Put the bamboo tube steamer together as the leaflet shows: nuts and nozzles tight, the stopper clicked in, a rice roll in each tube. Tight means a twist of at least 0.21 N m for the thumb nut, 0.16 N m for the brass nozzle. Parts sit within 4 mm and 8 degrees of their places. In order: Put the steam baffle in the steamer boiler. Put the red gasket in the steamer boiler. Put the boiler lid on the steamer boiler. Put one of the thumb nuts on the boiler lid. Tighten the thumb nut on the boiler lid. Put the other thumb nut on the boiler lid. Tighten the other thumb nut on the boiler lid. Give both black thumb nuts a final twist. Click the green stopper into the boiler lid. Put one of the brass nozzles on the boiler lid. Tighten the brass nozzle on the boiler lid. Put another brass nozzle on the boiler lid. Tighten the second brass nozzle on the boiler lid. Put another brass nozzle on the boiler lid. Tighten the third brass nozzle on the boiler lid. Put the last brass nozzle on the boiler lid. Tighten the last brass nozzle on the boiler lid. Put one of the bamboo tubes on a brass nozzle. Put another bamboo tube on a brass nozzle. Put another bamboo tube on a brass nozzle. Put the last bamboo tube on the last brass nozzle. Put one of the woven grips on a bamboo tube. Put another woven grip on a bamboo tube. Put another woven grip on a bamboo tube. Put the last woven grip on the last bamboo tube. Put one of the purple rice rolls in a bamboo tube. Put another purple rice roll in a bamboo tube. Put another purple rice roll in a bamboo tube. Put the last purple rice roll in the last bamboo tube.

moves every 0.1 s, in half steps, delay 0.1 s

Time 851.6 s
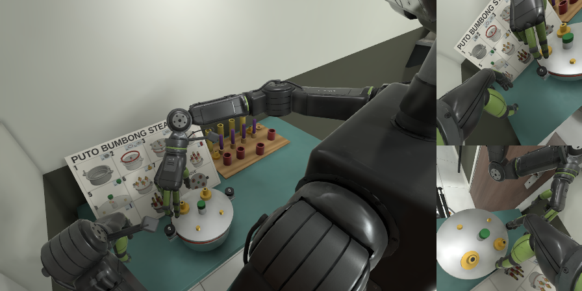C538 R465628351501600499475499403087t515496624i524597627m506598625r490540566l478540559e539576398 L438626315500600500536500407041t515481624i523425625m506425625r490460566l478461560e485633266

R502500500502500502500t499511500i500492499m500489500
R502500498t500505500i500501500m500498500
R502500500i500499500m500499500
R500500500t500507500i500493500m500493500
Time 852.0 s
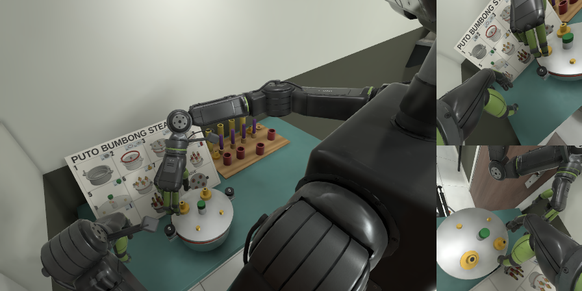C538 R465628351500600500475500403070t515505624i524591626m506589625r490540566l478540559e539576398 L438626315500600500536500407041t515481624i523425625m506425625r490460566l478461560e485633266

R502504500t500511500i500489500m500488500
R502508500t500505500i500489500
R504512500t500504500i500499500m500499500r500500499
R504516500t500499500i500499500m500499500r500501500
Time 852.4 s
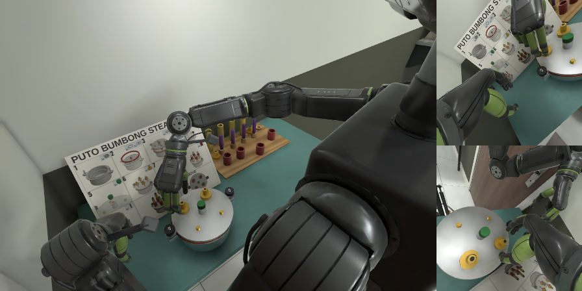C538 R465630351500600500475500403052t515512624i524580626m506579625r490540566l478540559e539577397 L438626315500600500536500407041t515481624i523425625m506425625r490460566l478461560e485633266

R506518500t500501500i500499500m500498500
R504518500t500504500i500496500m500496500r500500498l501500498e498504496
R504514500t500501500i500499500m500499500r500500501l501500500
R502508500t500506500i500498500m500498500r500500499
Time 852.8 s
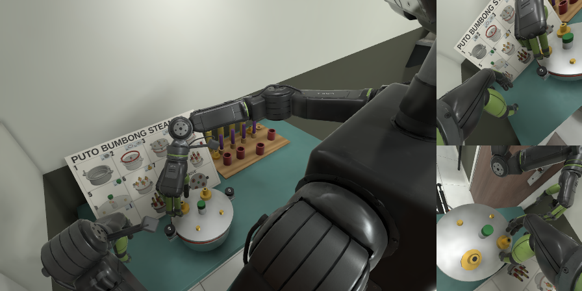C538 R465635351501600500475500403049t515514624i524578626m506577625r490540565l479540558e539579397 L438626315500600500536500407041t515481624i523425625m506425625r490460566l478461560e485633266

Rt500501500i500500499m500501500r500500501
Ri500500499
Ri500501500
R504498500t500499500
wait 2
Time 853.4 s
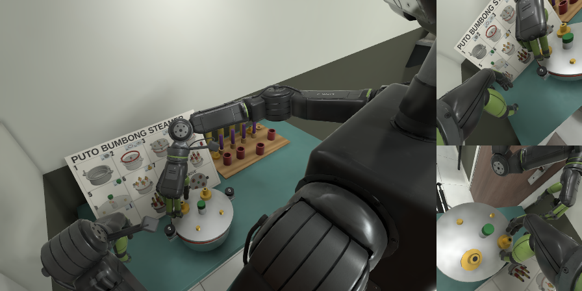C538 R465635351500600500475500403048t515516624i524579625m506578625r490540566l479539559e539579397 L438625315500600500536500407041t515481624i523425625m506425625r490460566l478461560e484633266

R504500500
R506504500
R506506498
R504506498
R502506500
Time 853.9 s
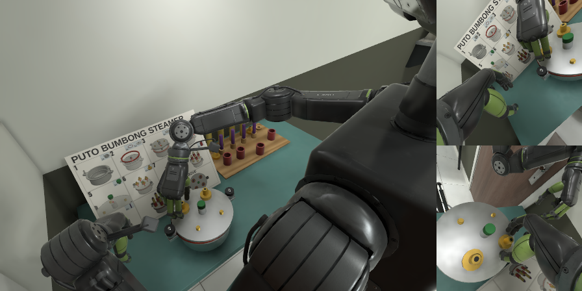C538 R465636351500600500475500403048t515516624i524579625m506578625r490540566l479539559e540580397 L438626315500600500536500407041t515481624i523425625m506425625r490460566l478461560e484633266

R502504500
R504502498
R504502498
hold
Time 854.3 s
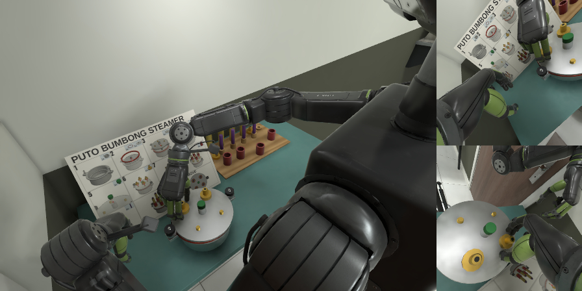C538 R465638351500600500475500403048t515516624i524579625m506578625r490540566l479539559e539581396 L438626315500600500536500407041t515481624i523425625m506425625r490460566l478461560e484633266

hold
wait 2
R502498502t500505500i500495500m500495500
R502496504t500511500i500489500m500489500
Rt500512500i500488500m500488500
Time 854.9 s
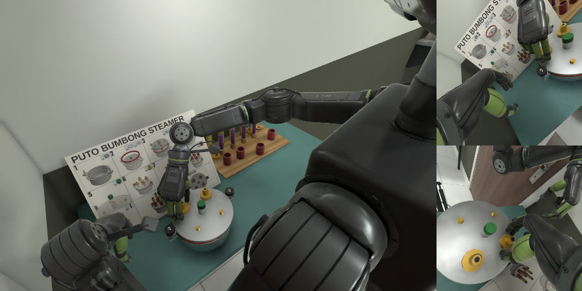C538 R465638351500600500475500403044t515518624i524577625m506576625r490540566l479540559e539581396 L438626315500600500536500407041t515481624i523425625m506425625r490460567l478461560e484633266

R502496502500502500500t500511500i500488500m500488500
R502498500500506500500t500500499i500499500m500499500
R504498500500508500500t500505498i499497499m500497498r500500499
R504498500500512500500t500511497i499496498m500496497r500500497l500500497
